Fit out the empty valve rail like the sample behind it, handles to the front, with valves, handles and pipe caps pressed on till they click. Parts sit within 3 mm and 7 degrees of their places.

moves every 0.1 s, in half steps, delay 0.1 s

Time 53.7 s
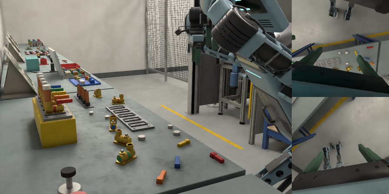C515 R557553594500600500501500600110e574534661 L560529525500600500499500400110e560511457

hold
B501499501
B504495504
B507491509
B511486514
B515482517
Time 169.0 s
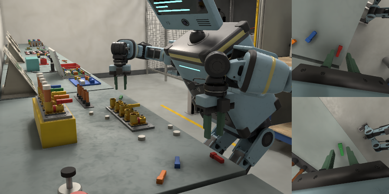C515 R464594639501600500600499496036e494550709 L549590456500600500589500546037e624550449

L500516500500512498500
L500506500500504500496
hold
hold
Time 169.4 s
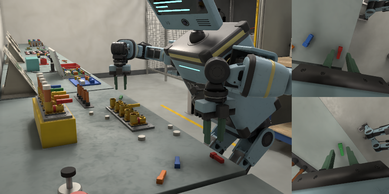C515 R464594639501600500600499497036e494550709 L550593456500600500592500539036e625551449

hold
hold
R500522500500502500497
R500546500502502500496
R502554500501502502507
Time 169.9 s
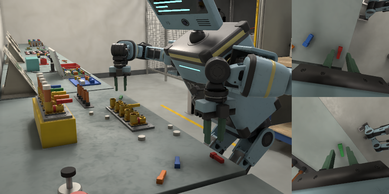C515 R464597639501600500600499496032e495550709 L550593456500600500592500539036e625551449

R500550500
R500530502
hold
R500500500
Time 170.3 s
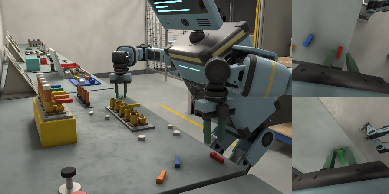C515 R464605640500600500600500495032e495552710 L550593456500600500592500539036e625551449

R500500500500500500496
hold
R500500500500500500496
hold
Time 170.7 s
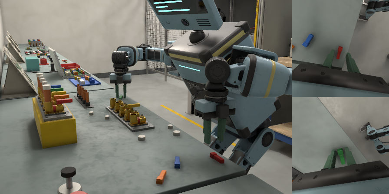C515 R464605640500600500600500495028e495552710 L550593456500600500592500539036e625551449

R500500500500500500496
hold
R500500500500500500496
hold
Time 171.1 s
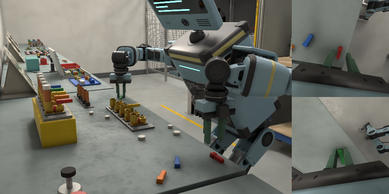C515 R464605640500600500600500495016e495552710 L550593456500600500592500539036e625551449

R500500500500500500496
hold
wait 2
R500498500
R500494500
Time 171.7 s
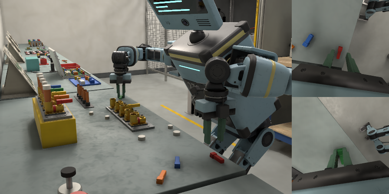C515 R464605640500600500600500495016e495552710 L550593456500600500592500539036e625551449

R500490500
R500486498
R500480498
R500476500
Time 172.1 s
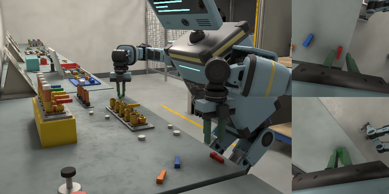C515 R464603639500600500600501495016e495552710 L550593456500600500592500539036e625551449

R502472500
R500466500
R500460500500494500500
R499458496500488498500
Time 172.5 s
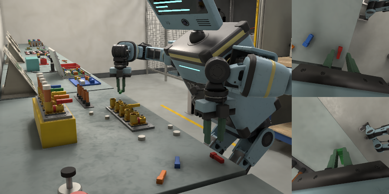C515 R464596639499600500600501496016e495551710 L550593456500600500592500539036e625551449

R500458490500480498500
R502460482500472500500
R505468470500466500500
R506480458500462500500e466486471
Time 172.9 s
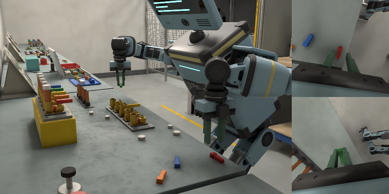C515 R465587636500600500599500513016e492549707 L550593456500600500592500539036e625551449

R507492454500462500500
R508498452500462500500
R508500452498462500500
R508500452498462500500
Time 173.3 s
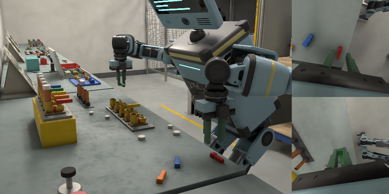C515 R466585626500600500591500541016e484547700 L550593456500600500592500539036e625550449

R508500452500462500500
R506500452500462500500e467492459
R506500452500462500500
R508498452498462500500 L500500500
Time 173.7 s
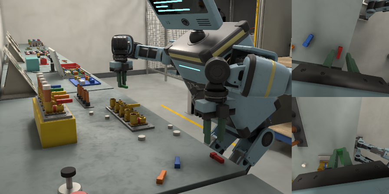C515 R468585617500600500578500563016e477547692 L550593456500600500592500539036e625551449

R508498452498462500500
R507500454500462500500
R505500454500462500500
R506502452500462500500
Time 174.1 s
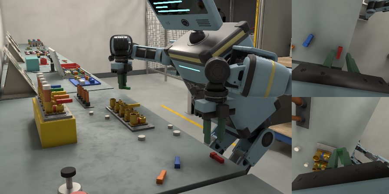C515 R469585606500600500553500585016e471546682 L549593456500600500592500539036e625551449

R508502452500462500500
R508500452500462500500
R508500452498462500500e483494451
R508500452498462500500
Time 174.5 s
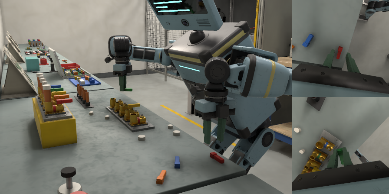C515 R471585595500600500526500596016e466546672 L549593456500600500592500539036e625551449

R508498452500462500500
R506498452500462502500
R508500452500462502500
R508500452500464500500
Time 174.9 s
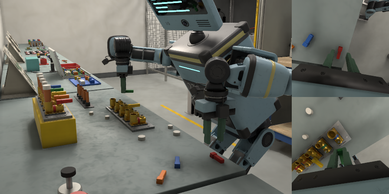C515 R472585586500600500501500600016e463546661 L550593456500600500592500539036e625551449

R507502454500464500500
R507504456500462500500
R505506462498466500500
R504508468498474500500
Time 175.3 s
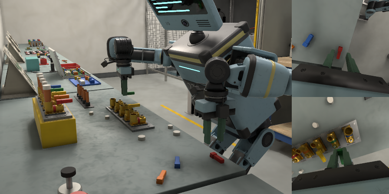C515 R474585575500600500470500595016e461546650 L550593456500600500592500539036e625551449

R501512478500484500500
R501518486500490500500e499502485
R501518494
R500514498
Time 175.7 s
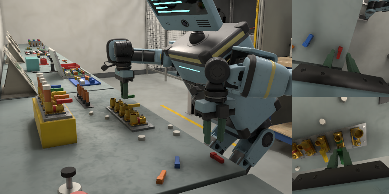C515 R474589570500600500459500591016e460547645 L550593456500600500592500539036e625552449

R500510500
R500508500
hold
hold
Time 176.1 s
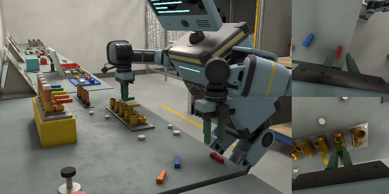C515 R474591570500600500459501591016e460549645 L549593456500600500592500539036e625552449

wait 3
R500502500
R498504501
R498506501
R500506500
hold
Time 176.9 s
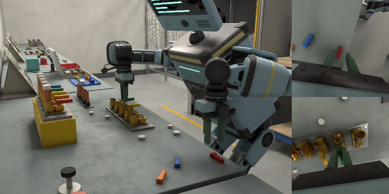C515 R474591570500600500459501591016e460549646 L550593456500600500592500539036e625552449

hold
R500500500
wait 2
R500502500
R500506500
R500506500
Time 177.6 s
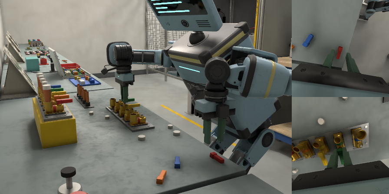C515 R474592570500600500459501591016e460549646 L550593456500600500592500539036e625552449

R500506500
R500506500
R500508500
R500506500
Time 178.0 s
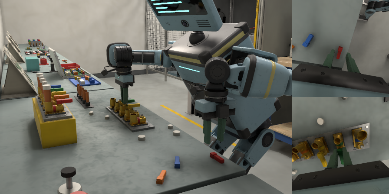C515 R474594570500600500459501591016e460550646 L549593456500600500592500539036e625552449

R500506500
R500506500
R500506500
hold
hold
R500506500
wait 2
R500500500
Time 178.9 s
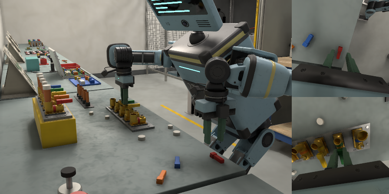C515 R474594570500600500459500591016e460551646 L550593456500600500592500539036e625552449

R500502500
R500500500
R500498500
R500496500
R500494500
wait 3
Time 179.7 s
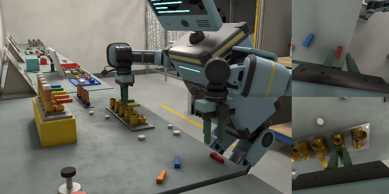C515 R474593570500600500459501591016e460550646 L549593456500600500592500539036e625552449

R500500500
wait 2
R500496500
R500492500
R500488500
R500490500
